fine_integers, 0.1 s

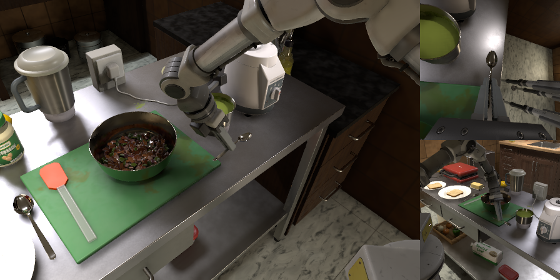R 416 351 74, 19 -47 -86, -65 -72 25, 6. Camera -145 390 621, 72 1 -69, 6 -100 5
41564,35070,7433,25529,-8966,4814,564

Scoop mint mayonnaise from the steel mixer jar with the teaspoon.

43831,37266,11691,26420,-9295,3995,36
